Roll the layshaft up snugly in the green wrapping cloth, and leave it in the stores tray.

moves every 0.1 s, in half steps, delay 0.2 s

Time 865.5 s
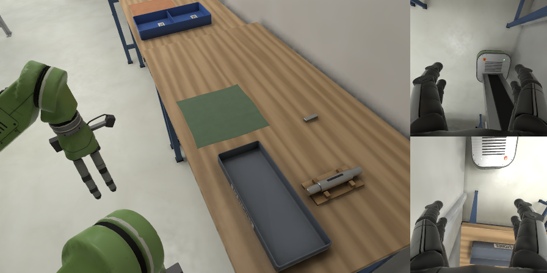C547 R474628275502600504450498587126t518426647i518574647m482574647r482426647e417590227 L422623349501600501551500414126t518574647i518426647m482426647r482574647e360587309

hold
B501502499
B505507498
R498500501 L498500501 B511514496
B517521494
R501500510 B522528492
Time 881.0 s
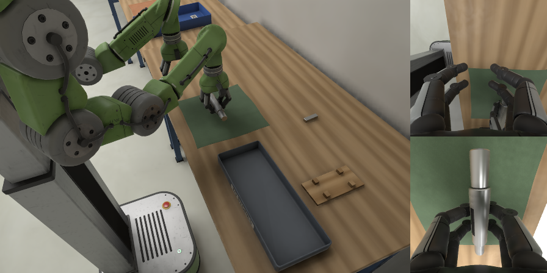C547 R496652426497600502406498466000t518494643i518502643m482505644r482496643e454595362 L464633454499600501594501534040t518528647i518472646m482472646r482528646e399603429

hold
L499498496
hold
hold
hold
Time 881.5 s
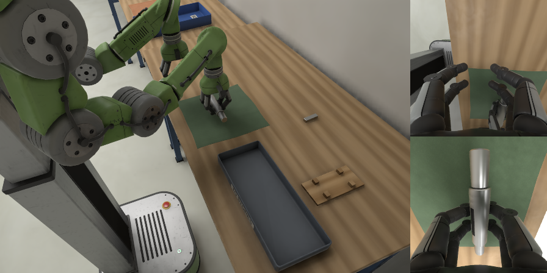C547 R496653426497600503406498466000t518494643i518502643m482505644r482496643e454596362 L464633454499600501594501535040t518528647i518472646m482472646r482528646e399603429

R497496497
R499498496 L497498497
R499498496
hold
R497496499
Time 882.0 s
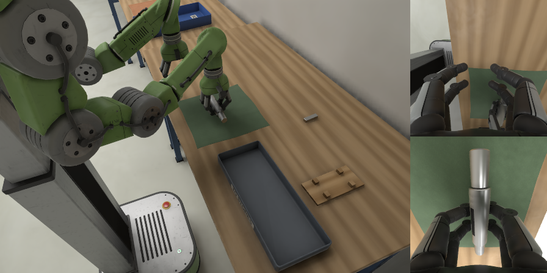C547 R496654426497600503406498466000t518494643i518502643m482505644r482496643e454596362 L464633454499600501594501535040t518528647i518472646m482472646r482528646e399603429

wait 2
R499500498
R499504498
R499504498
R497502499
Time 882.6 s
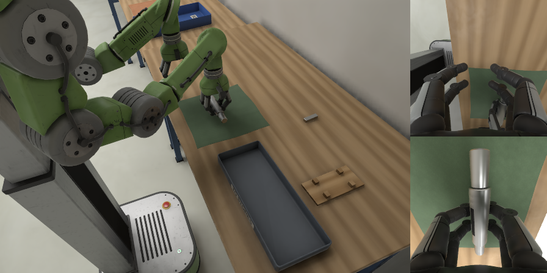C547 R496654426497600503406498466000t518494643i518502643m482505644r482496643e454596362 L464633454499600501594501535040t518528647i518472646m482472646r482528646e399603429

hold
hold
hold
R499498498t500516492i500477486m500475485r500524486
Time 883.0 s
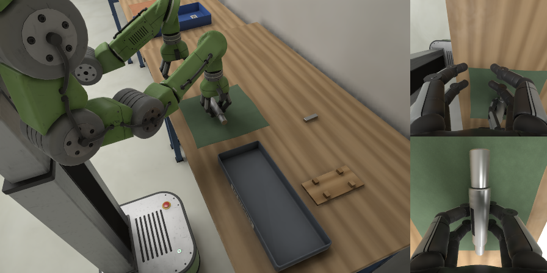C547 R496656426497600503406498466000t518494643i518502643m482505644r482496643e454597362 L464633454499600501594501535040t518528647i518472646m482472646r482528646e399603429

Rt500503499i500495498m500495498r500505498
Rt500499500i500501500m500501500r500499500
Rt500499499
Rt500495500i500506500m500506500r500494500
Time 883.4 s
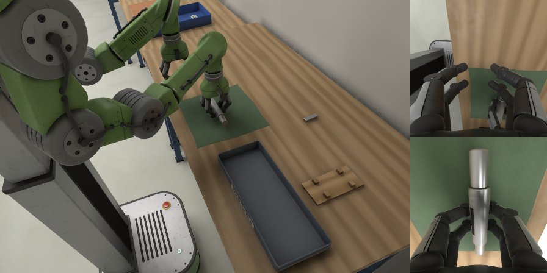C547 R496656426497600503406498466000t518492644i518504644m482507645r482495644e454597362 L464633454499600501594501535040t518528647i518472646m482472646r482528646e399603429

Rt500495500i500507500m500506500r500493500
Rt500491502i500511501m500509501r500490501
Rt500491502i500509500m500508501r500490501
Rt500492502i500506500m500507501r500492501
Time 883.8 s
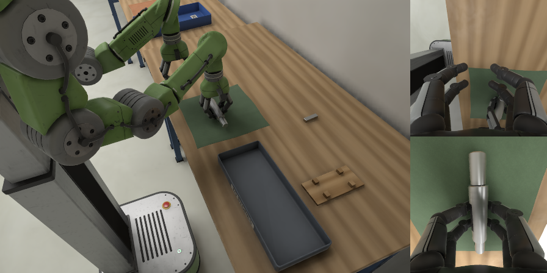C547 R496656426497600503406498466017t518483645i518516646m482515646r482485645e454597362 L464633454499600501594501535040t518528647i518472646m482472646r482528646e399603429

R497496499i500503500m500502500
Rt500507499i500490498m500489497r500510498
Rt500517495i500477492m500476491r500524492
Rt500525490i500467484m500465483r500535484
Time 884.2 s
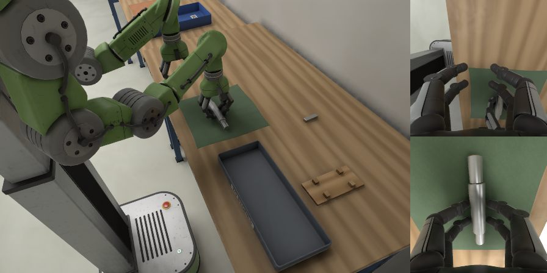C547 R496655426497600503406498466029t518476647i518521646m482521647r482478646e454596362 L464633454499600501594501535040t518528647i518472646m482472646r482528646e399603429

Rt500523490i500469485m500467484r500533484
Rt500517493i500477490m500475489r500525489
Rt500507498i500490497m500489497r500511497
Rt500499500i500501500m500501500r500499500
Rt500499500i500501500m500501500r500499500
Rt500498500i500501500m500501500r500499500
Rt500498500i500502500m500502500r500498500
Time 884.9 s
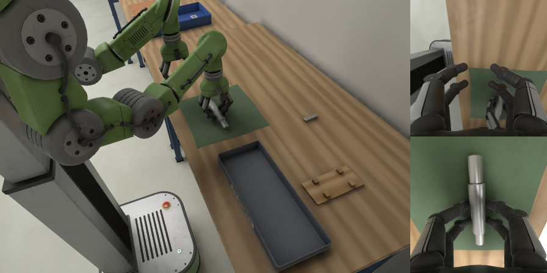C547 R496656426497600503406498466024t518478647i518519646m482520647r482479647e454597362 L464633454499600501594501535040t518528647i518472646m482472646r482528646e399603429

Rt500498500
Rt500499500r500498500
Ri500502500m500502500
Ri500502500m500502500
